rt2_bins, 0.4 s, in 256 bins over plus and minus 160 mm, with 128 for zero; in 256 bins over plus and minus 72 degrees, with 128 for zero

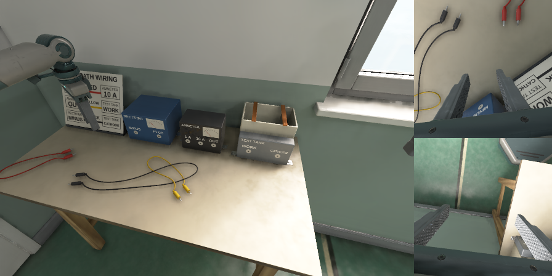R 488 -373 1114, 0 0 -100, 0 100 0, 128. L 594 571 952, 0 0 -100, 51 86 -1, 52. Base. Head 14 40. Camera 137 20 1364, 74 18 -65, 23 -97 0

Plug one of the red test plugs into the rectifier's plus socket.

0 128 128 128 128 128 128 0 114 203 92 128 128 118 181 128 128 128 128 128
